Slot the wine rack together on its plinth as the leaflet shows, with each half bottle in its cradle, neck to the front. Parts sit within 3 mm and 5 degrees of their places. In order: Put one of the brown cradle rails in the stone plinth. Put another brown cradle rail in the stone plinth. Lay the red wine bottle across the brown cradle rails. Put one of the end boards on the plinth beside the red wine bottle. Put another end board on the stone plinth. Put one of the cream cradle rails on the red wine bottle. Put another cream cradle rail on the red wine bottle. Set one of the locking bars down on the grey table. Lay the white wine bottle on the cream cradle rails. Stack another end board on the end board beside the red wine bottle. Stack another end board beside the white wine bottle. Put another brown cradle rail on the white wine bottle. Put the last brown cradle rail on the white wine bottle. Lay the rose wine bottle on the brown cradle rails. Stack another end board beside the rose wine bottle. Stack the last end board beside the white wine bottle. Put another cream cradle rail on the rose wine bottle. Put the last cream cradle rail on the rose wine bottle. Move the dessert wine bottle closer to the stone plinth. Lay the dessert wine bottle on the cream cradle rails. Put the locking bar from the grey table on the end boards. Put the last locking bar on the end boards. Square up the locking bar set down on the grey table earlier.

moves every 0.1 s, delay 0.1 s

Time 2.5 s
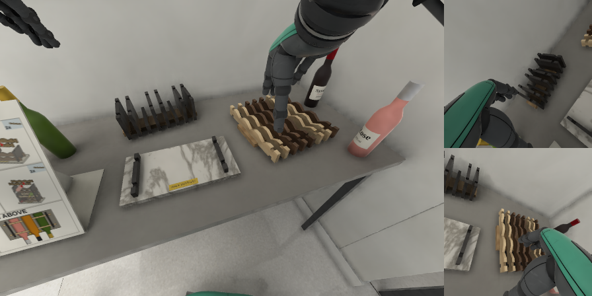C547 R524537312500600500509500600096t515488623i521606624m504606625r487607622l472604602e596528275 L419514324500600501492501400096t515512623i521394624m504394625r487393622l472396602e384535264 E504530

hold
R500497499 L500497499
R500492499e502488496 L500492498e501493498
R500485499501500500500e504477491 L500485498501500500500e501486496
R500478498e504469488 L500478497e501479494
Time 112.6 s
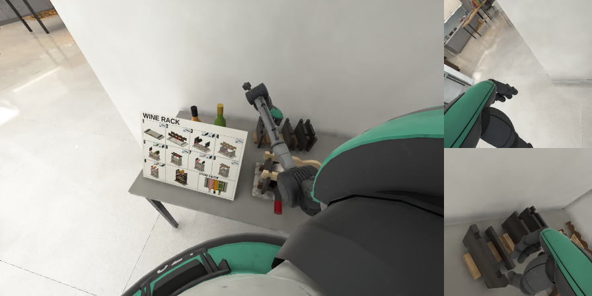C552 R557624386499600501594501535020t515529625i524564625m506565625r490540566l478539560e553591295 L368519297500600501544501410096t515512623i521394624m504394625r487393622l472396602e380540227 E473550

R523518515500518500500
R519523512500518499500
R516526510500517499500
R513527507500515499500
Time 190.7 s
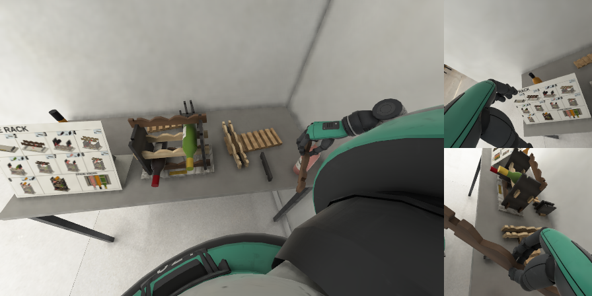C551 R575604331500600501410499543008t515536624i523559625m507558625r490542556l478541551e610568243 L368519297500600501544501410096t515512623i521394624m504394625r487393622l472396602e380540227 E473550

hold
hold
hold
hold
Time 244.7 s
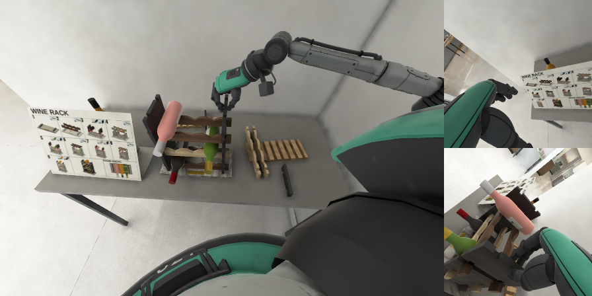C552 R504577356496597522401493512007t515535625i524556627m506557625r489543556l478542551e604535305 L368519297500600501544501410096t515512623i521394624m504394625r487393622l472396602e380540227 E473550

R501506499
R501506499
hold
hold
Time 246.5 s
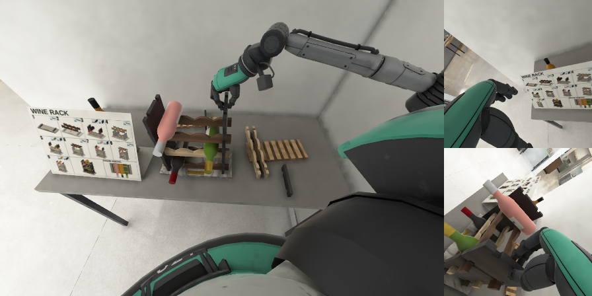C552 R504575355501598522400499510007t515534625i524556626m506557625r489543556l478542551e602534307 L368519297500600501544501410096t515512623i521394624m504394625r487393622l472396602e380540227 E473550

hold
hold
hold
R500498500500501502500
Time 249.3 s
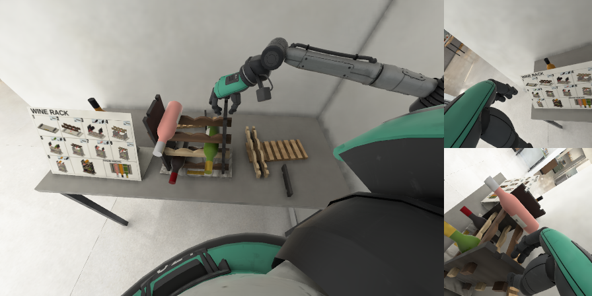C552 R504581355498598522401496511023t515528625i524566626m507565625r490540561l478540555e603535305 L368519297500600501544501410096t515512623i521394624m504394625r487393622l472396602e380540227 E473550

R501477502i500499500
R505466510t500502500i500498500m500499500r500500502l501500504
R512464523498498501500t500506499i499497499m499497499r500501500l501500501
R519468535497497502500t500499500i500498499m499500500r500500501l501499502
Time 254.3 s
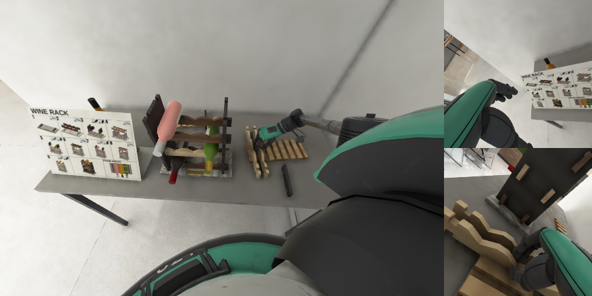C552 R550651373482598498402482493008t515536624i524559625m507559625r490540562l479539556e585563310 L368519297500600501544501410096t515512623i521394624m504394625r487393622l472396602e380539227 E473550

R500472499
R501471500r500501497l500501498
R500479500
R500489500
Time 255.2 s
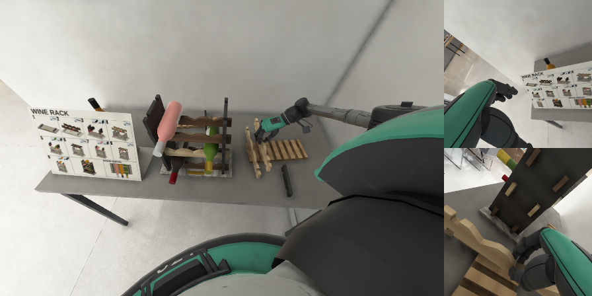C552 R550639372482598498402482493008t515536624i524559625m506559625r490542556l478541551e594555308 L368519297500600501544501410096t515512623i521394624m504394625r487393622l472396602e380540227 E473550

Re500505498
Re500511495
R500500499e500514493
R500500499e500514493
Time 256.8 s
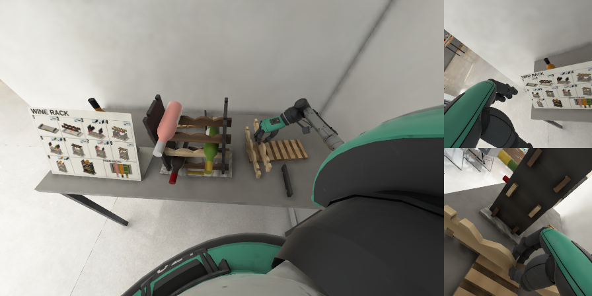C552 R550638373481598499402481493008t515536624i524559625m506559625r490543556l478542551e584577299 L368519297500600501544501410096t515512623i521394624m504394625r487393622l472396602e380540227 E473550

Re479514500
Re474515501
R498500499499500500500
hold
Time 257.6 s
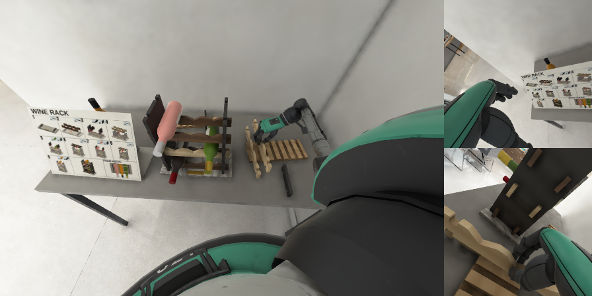C552 R550638373482598498402482493008t515536624i524559625m506559625r490543556l478542551e574583298 L368519297500600501544501410096t515512623i521394624m504394625r487393622l472396602e380540227 E473550

R492467493500511499500e504515476
R490454489499515499500e503518471
R489449488499517500500
R488448488499518500500
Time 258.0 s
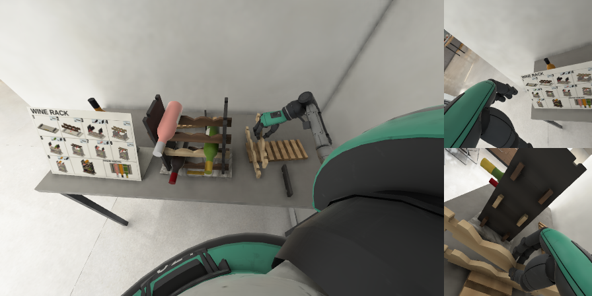C552 R547624370483598501402483509008t515536624i523559625m506559625r490543556l478542551e575588291 L368519297500600501544501410096t515512623i521394624m504394625r487393622l472396602e380539227 E473550

R488447489499519500500
R488447489499519499500
R488448489499518499500
R488448489499518500500e494503499
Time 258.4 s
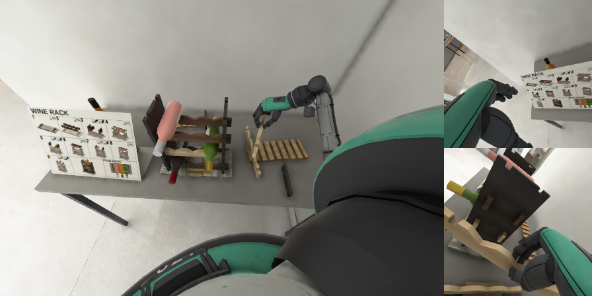C552 R542602365484599505408483536008t515536624i523559625m506559625r490543556l478542551e576592282 L368519297500600501544501410096t515512623i521394624m504394625r487393622l472396602e380539227 E473550

R488447489499519500500e492501504
R486448489499519500500e496497509
R485450490499519499500e509490512
R480455490499519499500e510489516
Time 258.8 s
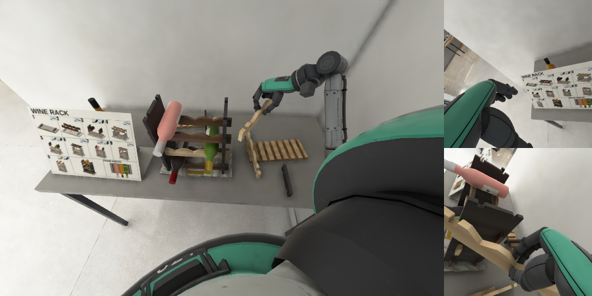C552 R536580360486599508421484559008t515536624i523559625m506559625r490543556l478542551e574592284 L368519297500600501544501410096t515512623i521394624m504394625r487393622l472396602e380540227 E473550

R475461491500519499500e510486519
R468470492500519499500e508485521
R462476493499519500500e499485524
R455484494499519500500e486488527
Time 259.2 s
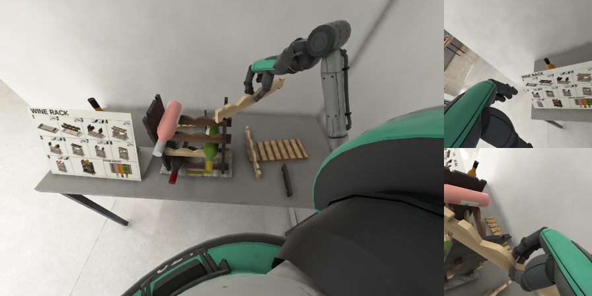C552 R525565357490599511439485578008t515536624i523559625m506559625r490543556l478542551e578586291 L368519297500600501544501410096t515512623i521394624m504394625r487393622l472396602e380540227 E473550

R450491496500519500500e475490528
R446497498500519499500
R446500501500519499500
R447504506500519500500
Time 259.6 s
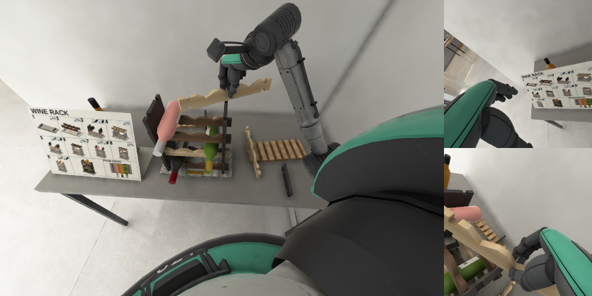C552 R504562356493599512463486592008t515536624i523559625m506559625r490543556l478542551e569582303 L368519297500600501544501410096t515512623i521394624m504394625r487393622l472396602e380540227 E473550

R449507512500519500500
R452511518500519500500
R456513523501518499500
R465513522501515499500e461494501
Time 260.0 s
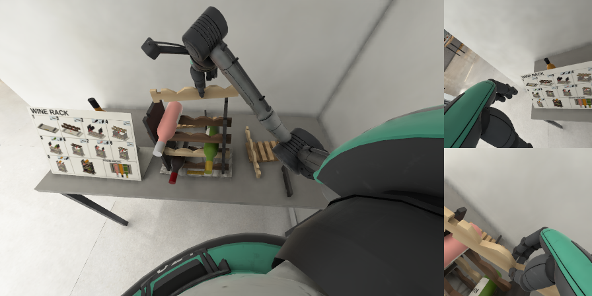C552 R483566362497599513489487599008t515536624i523559625m506558625r490543556l478542551e550577311 L368519297500600501544501410096t515512623i521394624m504394625r487393622l472396602e380539227 E473550

R475510519501511500500e470496499
R487506511500506501500
hold
hold
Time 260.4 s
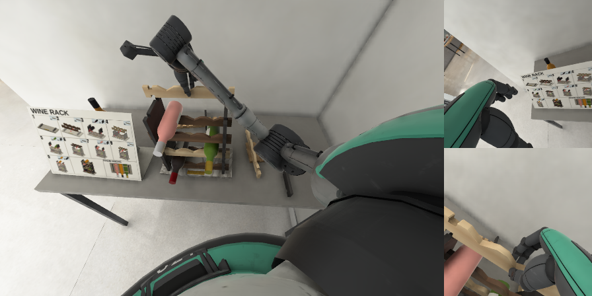C552 R475569369500599513503487599008t515536624i523559625m506558625r490543556l478542551e538575312 L368519297500600501544501410096t515512623i521394624m504394625r487393622l472396602e380540227 E473550

hold
hold
hold
R499505503499502501500
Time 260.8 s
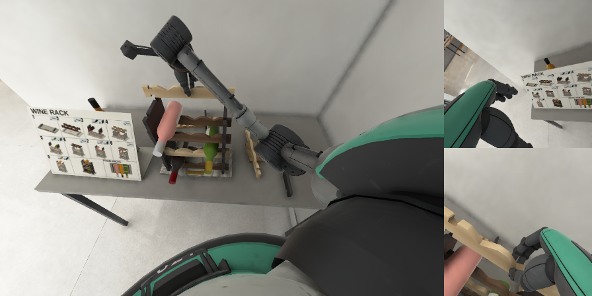C552 R475569369499599513503487599008t515536624i523559625m506558625r490543556l478542551e538575312 L368519297500600501544501410096t515512623i521394624m504394625r487393622l472396602e380540227 E473550

R499509505499503501500
R500510504
R500509502
R500509500
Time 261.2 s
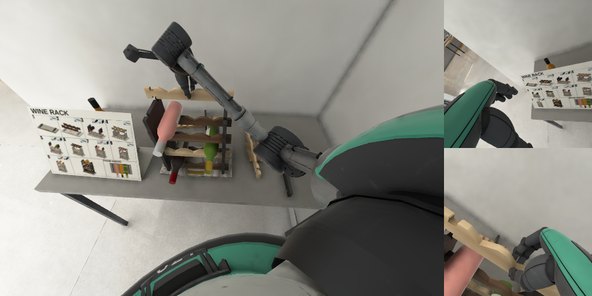C552 R474573370499599512506488599008t515536624i523559625m506558625r490543556l478542551e537576311 L368519297500600501544501410096t515512623i521394624m504394625r487393622l472396602e380540227 E473550

R500510499
R501509499
R501508500
R500506500
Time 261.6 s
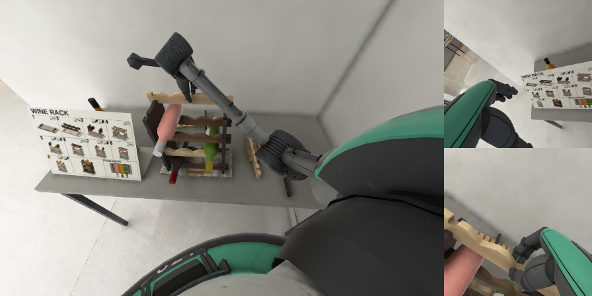C552 R474577370499599513506488599008t515536624i523559625m506558625r490543556l478542551e539578310 L368519297500600501544501410096t515512623i521394624m504394625r487393622l472396602e380540227 E473550

R500504500
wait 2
Rt501506499i500498500m500497499
Rt500499500i500499500m500499500
Ri500501500m500501500
Rt500499500i500502500m500502500
Rt500498500i500503500m500503500
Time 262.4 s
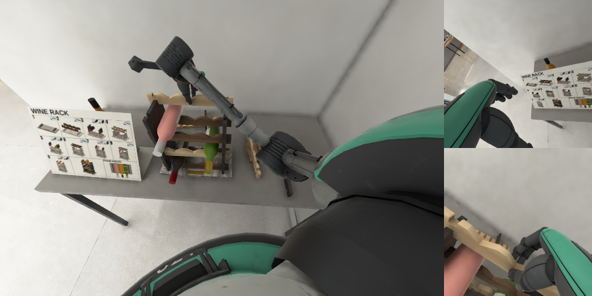C552 R474578370498599513506488599010t515534625i524559625m506559625r490543556l478542551e539579309 L368519297500600501544501410096t515512623i521394624m504394625r487393622l472396602e380540227 E473550

Rt500497500i500503500m500503500
Rt500495500i500504500m500504500r500498504l501498502
Rr500499504l500499503
Rm500502500r500498507l501498505
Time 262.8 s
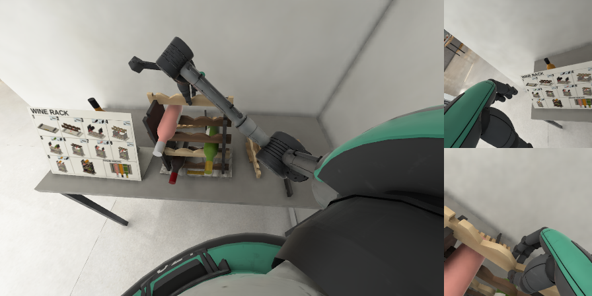C552 R474578370499599512506488599017t515531625i524563625m506563625r490542557l478542552e539579309 L368519297500600501544501410096t515512623i521394624m504394625r487393622l472396602e380540227 E473550

Rm500501500l500499503
R500491500r500501503
R501477500r500500502l500500502
R507467503499497500500t500501500i500499500m500499500r500500502l501499503
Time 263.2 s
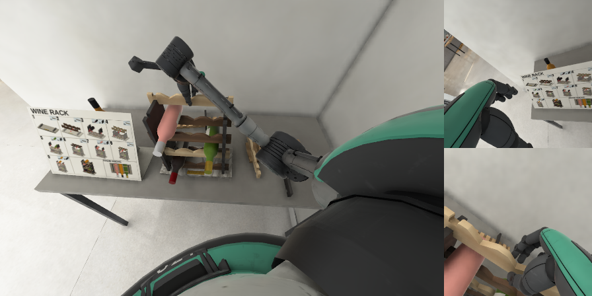C552 R474577370499599513506488599021t515529625i524565625m506565625r490541563l478540556e539578310 L368519297500600501544501410096t515512623i521394624m504394625r487393622l472396602e380540227 E473550

R519466510499492500500
R531471517499487500500r500499501
R540476522499483499500l500500501
R544481524498481499500
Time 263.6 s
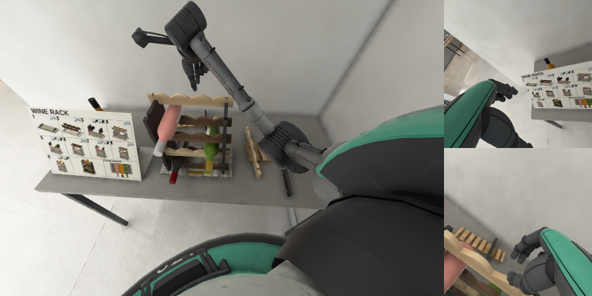C552 R481564374498599512495488599020t515529625i524564625m506564625r490541566l479539559e542573314 L368519297500600501544501410096t515512623i521394624m504394625r487393622l472396602e380540227 E473550

R544485523498481499500
R540491519499481500500
R536499515499481500500
R533509510499481500500
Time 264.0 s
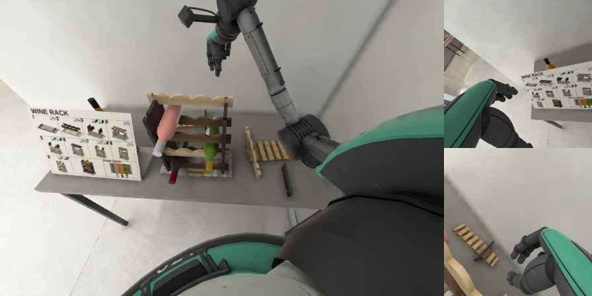C552 R499558383497600509468490594020t515529625i524564625m506564625r490540566l478539560e554571316 L368519297500600501544501410096t515512623i521394624m504394625r487393622l472396602e380540227 E473550

R531518506499481499500
R527528502499481499500
R524537497499481499500
R521544494499481499500
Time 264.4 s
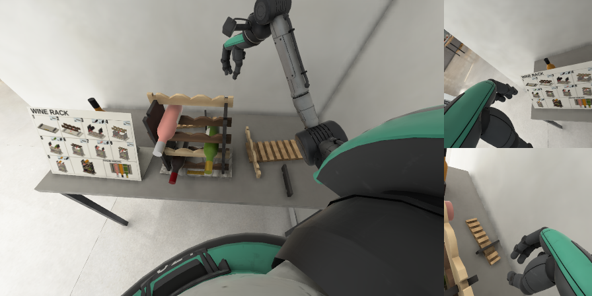C552 R512565386496600507444492582020t515529625i524564625m506564625r490540566l478539560e565573312 L368519297500600501544501410096t515512623i521394624m504394625r487393622l472396602e380540227 E473550

R519548492499481499500
R518550491499481500500
R518550490499481500500
R519549491499481499500
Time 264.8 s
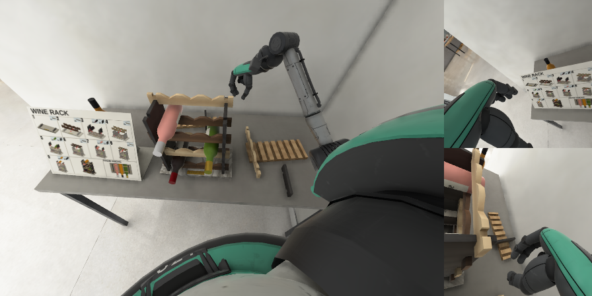C552 R520584383496600505423494564020t515529625i524564625m506564625r490540566l478539560e574580303 L368519297500600501544501410096t515512623i521394624m504394625r487393622l472396602e380540227 E473550

R519549491499480499500
R518549491499480499500
R518549491499481499500
R518549490499481499500
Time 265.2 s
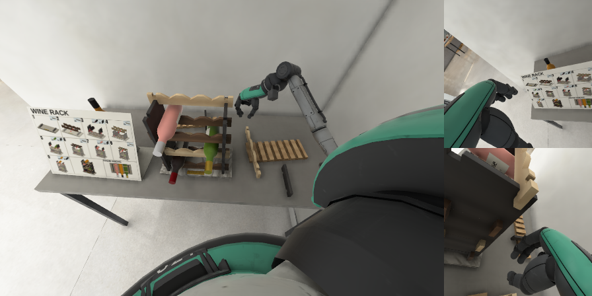C552 R528605379497600503408496540020t515529625i524564625m506564625r490540566l478539560e579583296 L368519297500600501544501410096t515512623i521394624m504394625r487393622l472396602e380540227 E473550

R519549490499481499500
R518549491499481499500
R518548491499481499500
R516542492499483499500
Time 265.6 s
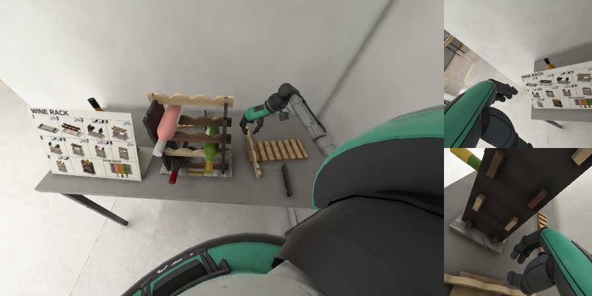C552 R536626375498600500401498514020t515529625i524564625m506564625r490540566l478539560e580583295 L368519297500600501544501410096t515512623i521394624m504394625r487393622l472396602e380540227 E473550

R512533494499487499500
R508522496500491500500
R504509498
hold
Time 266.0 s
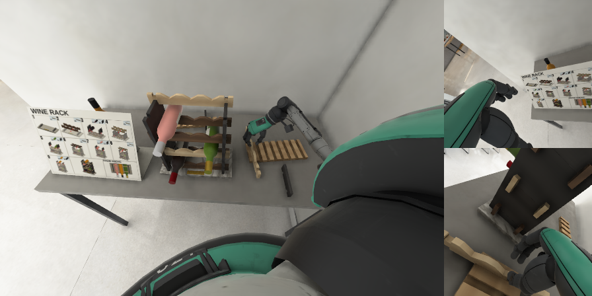C552 R541641372499600499400499494020t515529625i524564625m506564625r490540566l478539560e578583297 L368519297500600501544501410096t515512623i521394624m504394625r487393622l472396602e380540227 E473550

hold
hold
R500505501
R501510502
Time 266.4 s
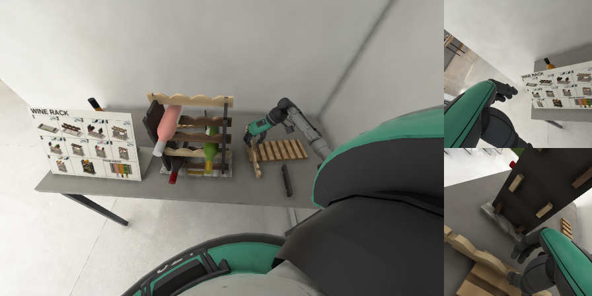C552 R541641372499600499400499493020t515529625i524564625m506564625r490540566l478539560e578583297 L368519297500600501544501410096t515512623i521394624m504394625r487393622l472396602e380540227 E473550

R501512502500501500500
R500511502501501500500
R500513501
R500515500
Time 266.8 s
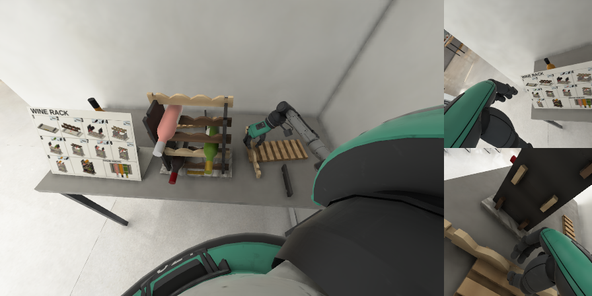C552 R541647373499600500400499494020t515529625i524564625m506564625r490540566l478539560e576583298 L368519297500600501544501410096t515512623i521394624m504394625r487393622l472396602e380540227 E473550

R500513500
R500510500
R500506500
hold
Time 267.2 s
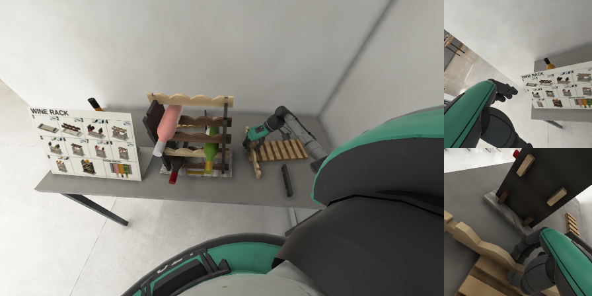C552 R542652373499600500400499494020t515529625i524564625m506564625r490540566l478539560e574583299 L368519297500600501544501410096t515512623i521394624m504394625r487393622l472396602e380540227 E473550

hold
Rt500503500i500498500m500497500
R500500500t500506500i500496500m500495500
Ri500496500m500495500
Rt500505500i500496500m500495500
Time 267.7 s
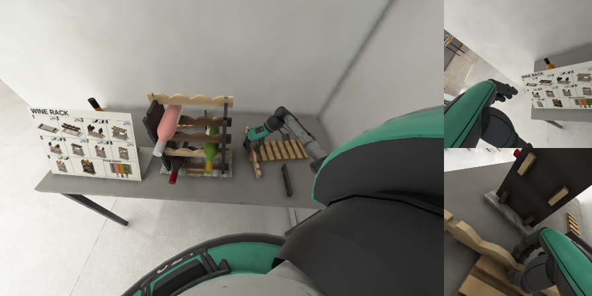C552 R542652373500600500400500494015t515532625i524562625m506561625r490540566l478539560e574583299 L368519297500600501544501410096t515512623i521394624m504394625r487393622l472396602e380540227 E473550

Rt500505500i500496500m500499500
Rt500500499i500495500
Rt501505498i499499499m500497498
Rt501510497i499497499m500494498r500501498l501501498
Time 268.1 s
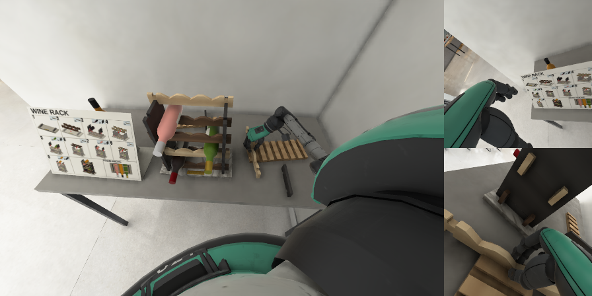C552 R542652373500600500400499494010t515535625i524559626m506559626r490540566l478539560e574583299 L368519297500600501544501410096t515512623i521394624m504394625r487393622l472396602e380540227 E473550

R500499500t501514496i499496498m500494498r500500497
R500494500i499495498r500500497l501500497
R500488500m499493497r500500497l500500498
R501480500r500500497l500500498
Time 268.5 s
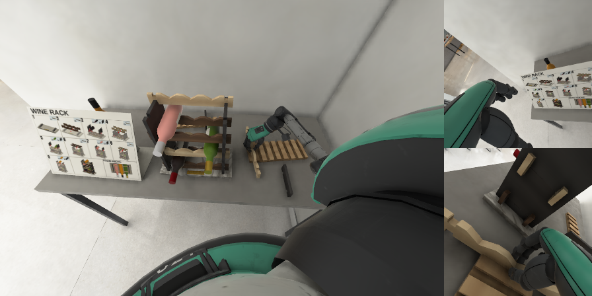C552 R541651373500600500400500494008t515536624i524559625m507559626r490540563l479540557e574583299 L368519297500600501544501410096t515512623i521394624m504394625r487393622l472396602e380540227 E473550

R501473500r500500497l500500498
R501471500
R500474500r500501497l501501498
R500484500
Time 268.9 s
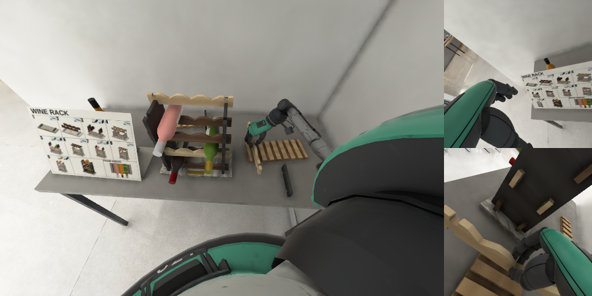C552 R542642373500600500400500494008t515536624i523559625m506558626r490540560l479540555e578582297 L368519297500600501544501410096t515512623i521394624m504394625r487393622l472396602e380540227 E473550

Rr500501498l500501498
hold
hold
R504486497500506500500r500501499l500501499
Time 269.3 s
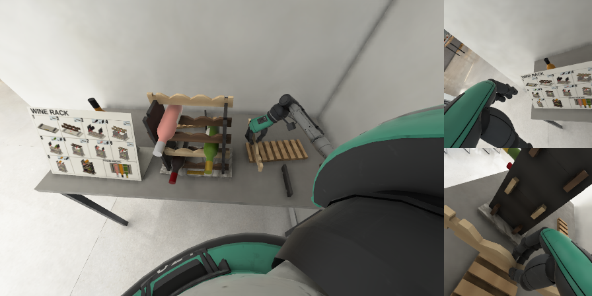C552 R542638373499600500400499494008t515536624i523559625m506558626r490541557l479541552e579582297 L368519297500600501544501410096t515512623i521394624m504394625r487393622l472396602e380540227 E473550

R510471494500513500500
R514462492500517500500
R515460491500518500500r499501499
R514459491500518500500
